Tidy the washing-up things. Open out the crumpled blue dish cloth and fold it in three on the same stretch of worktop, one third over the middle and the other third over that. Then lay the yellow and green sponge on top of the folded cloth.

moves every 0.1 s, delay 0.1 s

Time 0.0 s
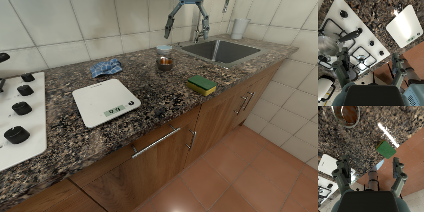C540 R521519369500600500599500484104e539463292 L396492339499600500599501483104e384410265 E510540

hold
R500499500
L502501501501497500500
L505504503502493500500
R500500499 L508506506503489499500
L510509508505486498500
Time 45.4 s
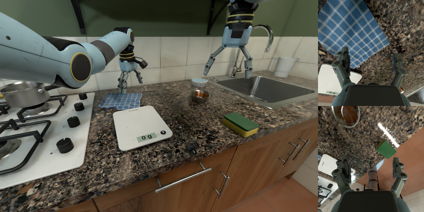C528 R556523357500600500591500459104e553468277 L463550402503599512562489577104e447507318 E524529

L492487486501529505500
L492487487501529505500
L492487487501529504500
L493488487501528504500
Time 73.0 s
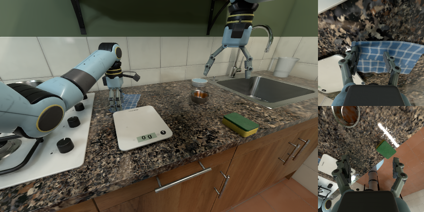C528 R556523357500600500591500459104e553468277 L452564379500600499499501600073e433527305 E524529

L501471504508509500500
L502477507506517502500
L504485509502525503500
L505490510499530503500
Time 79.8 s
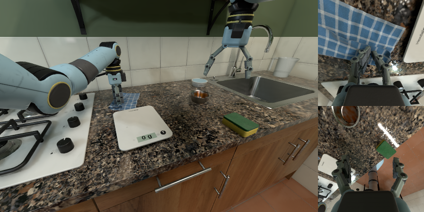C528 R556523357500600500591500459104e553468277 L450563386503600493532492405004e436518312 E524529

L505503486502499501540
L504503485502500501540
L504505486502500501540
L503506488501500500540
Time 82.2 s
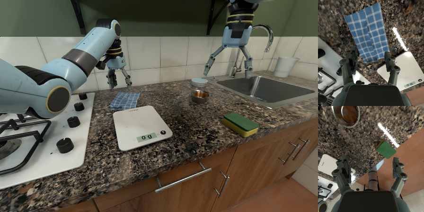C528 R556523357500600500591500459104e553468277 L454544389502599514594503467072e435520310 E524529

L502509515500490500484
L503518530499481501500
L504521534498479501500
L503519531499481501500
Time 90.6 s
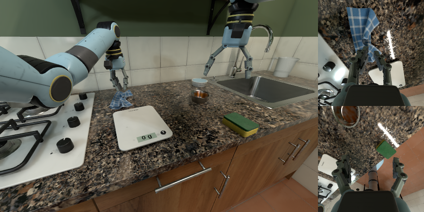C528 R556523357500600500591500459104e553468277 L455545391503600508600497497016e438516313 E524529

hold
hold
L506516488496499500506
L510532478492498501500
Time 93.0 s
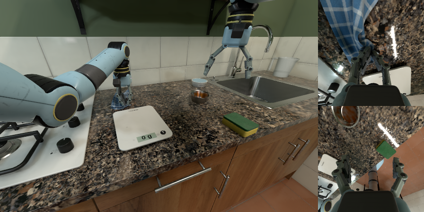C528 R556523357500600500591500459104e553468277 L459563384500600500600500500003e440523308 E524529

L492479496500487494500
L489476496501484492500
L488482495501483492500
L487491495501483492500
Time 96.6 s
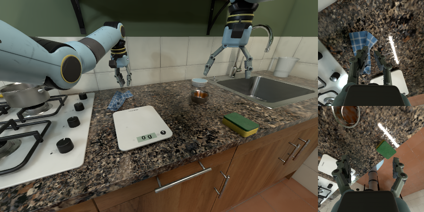C528 R556523357500600500591500459104e553468277 L455545405502599516599499490017e442506318 E524529

hold
L501506491497497503490
L502512482493494507500
L503515479492492508500
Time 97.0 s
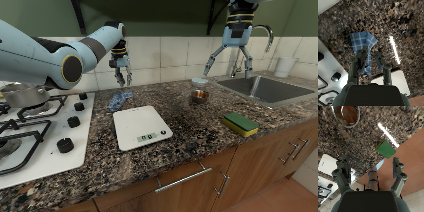C528 R556523357500600500591500459104e553468277 L455546403500599515600501491014e443507318 E524529

L502515479492492508500
L499518482493494506500
L496520486494495504500
L494521492
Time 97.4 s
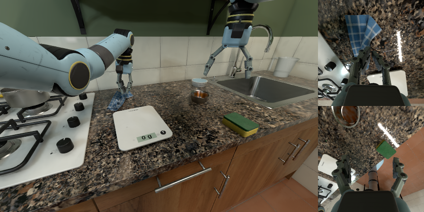C528 R556523357500600500591500459104e553468277 L456553395488599503599512501004e447510316 E524529

L492520497499499501500
L490516499
L490511499
L494505499
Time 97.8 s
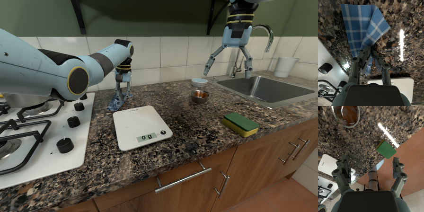C528 R556523357500600500591500459104e553468277 L452562393486599499599514503004e446513315 E524529

hold
L499502500
hold
hold
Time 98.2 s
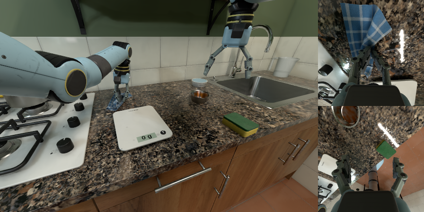C528 R556523357500600500591500459104e553468277 L451563393486599500599514503004e445513315 E524529

L492502499500500496540
L486502499500500492540
L484502499500500494540
L486502499500500499540
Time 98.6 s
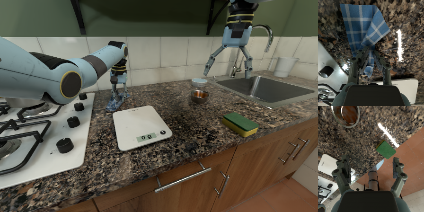C528 R556523357500600500591500459104e553468277 L448563393492600500600508503018e441514315 E524529

L488503499499500502540
L490502499499500502528
L493501499
L496501499500500501500
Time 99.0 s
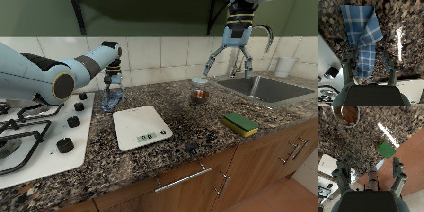C528 R556523357500600500591500459104e553468277 L443563393492600500600508503073e437514314 E524529

hold
L499499499
L499488499
L501474500
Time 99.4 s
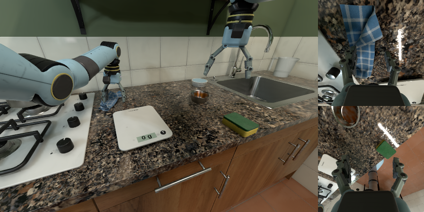C528 R556523357500600500591500459104e553468277 L442563393491600500600509503074e437515314 E524529

L508467501501500499500
L516467502502500497500
L526471505503500494500
L531475506504501493500
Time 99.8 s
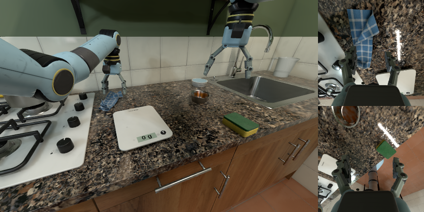C528 R556523357500600500591500459104e553468277 L447549394494600502600506504074e439511316 E524529

L521485503503501495500
L507494501501500498500
hold
hold
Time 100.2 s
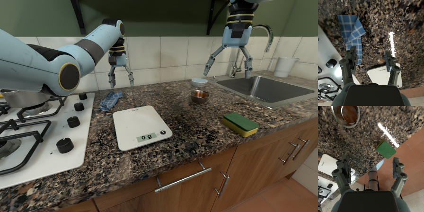C528 R556523357500600500591500459104e553468277 L454544395500600506600500503074e441510317 E524529

L500500499
hold
L498501499500493500460
L495503500500480499460
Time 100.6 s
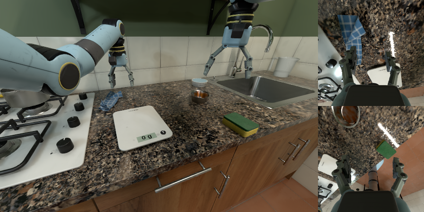C528 R556523357500600500591500459104e553468277 L454544395500600505600500503074e441510317 E524529

L492505500501471498460
L491505500501468498460
L492504499501468498460
L492505499501468498467
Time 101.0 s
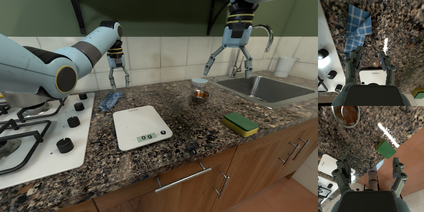C528 R556523357500600500591500459104e553468277 L451546395500600506592497540040e439511316 E524529

L492505500501468499500
L492505500501468499500
L492505499501468498500
L491505499501468498500
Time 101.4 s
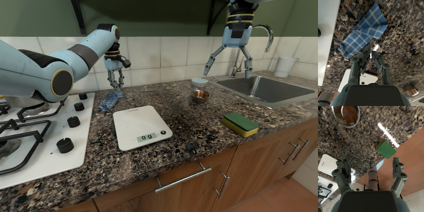C528 R556523357500600500591500459104e553468277 L448548395499600508562495578004e436513315 E524529

L491504500501468498500
L492504500500468498500
L493505499500468498500
L493505499501468499500
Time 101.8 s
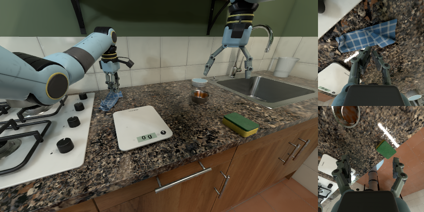C528 R556523357500600500591500459104e553468277 L444551395498600508512493599004e434514314 E524529

L492505499501468499500
L493505500501468498500
L495511500501474499500
L496520499500485500500
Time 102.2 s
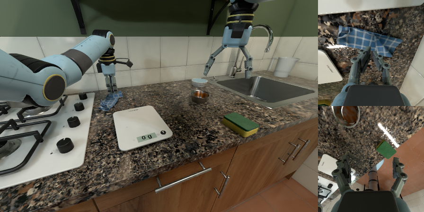C528 R556523357500600500591500459104e553468277 L441553395497600508469492595004e432515314 E524529

L497524499500494500500
L498522499
L500515499
hold
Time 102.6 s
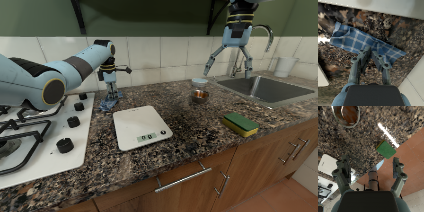C528 R556523357500600500591500459104e553468277 L440562395496600507456492589004e432517312 E524529

hold
hold
hold
hold
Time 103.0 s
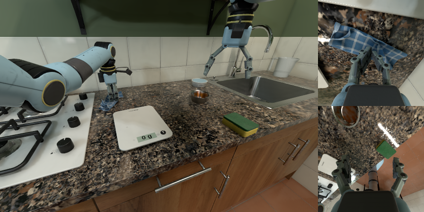C528 R556523357500600500591500459104e553468277 L440563395496600508456491590003e432517312 E524529

L514505501
L529504501
L538504501
L535504501
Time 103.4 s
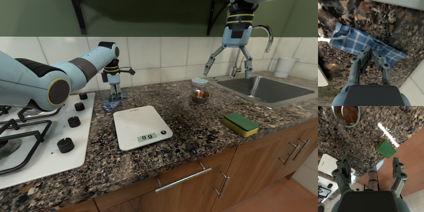C528 R556523357500600500591500459104e553468277 L446563396496600508456491589002e437517313 E524529

L522504500
L509504499
hold
hold
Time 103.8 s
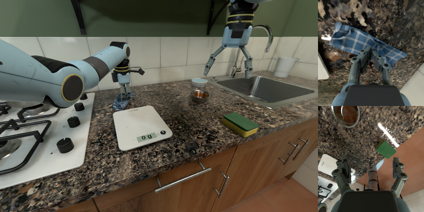C528 R556523357500600500591500459104e553468277 L455563396496600508456491589002e443515314 E524529

hold
L498504505497501498540
L495504511495501497540
L494504513496500498540
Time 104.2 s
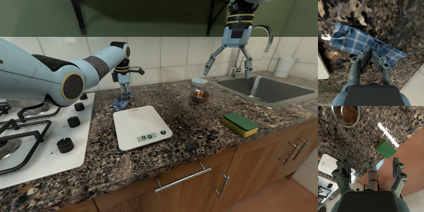C528 R556523357500600500591500459104e553468277 L455563397497600506456493590003e443513315 E524529

L494505511498500500540
L495505510501500501540
L495505510502500501540
L495505509503501501540
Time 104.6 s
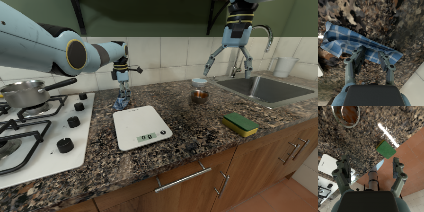C528 R556523357500600500591500459104e553468277 L452563402498600503456496590050e445500321 E524529

L495504509505501502536
L495503510505500502500
L496503508504500502500e504482506
L498503505e503485504
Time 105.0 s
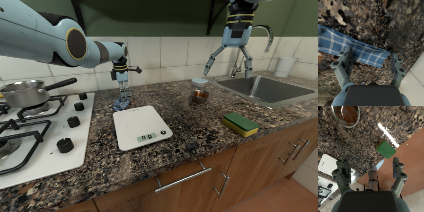C528 R556523357500600500591500459104e553468277 L450564406497600508456491590102e446495323 E524529

L499502503e501501500
L499495503502500501500e496525492
L499487502503500501500
L500480500504500500500
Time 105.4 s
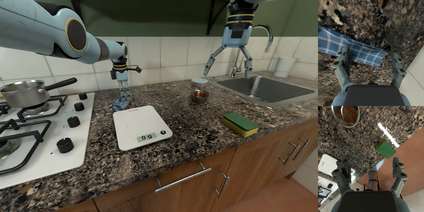C528 R556523357500600500591500459104e553468277 L450563407495599510457489589104e446494323 E524529

L501477497501506500500
L502479494497513501500
L503482493496521501500
L503487491497527501500
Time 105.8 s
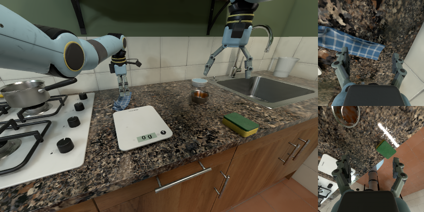C528 R556523357500600500591500459104e553468277 L450554406496599511465488593104e444501321 E524529

L502490490498530502500
L503491490499530501500
L504492489498530501500
L504492489498531501500
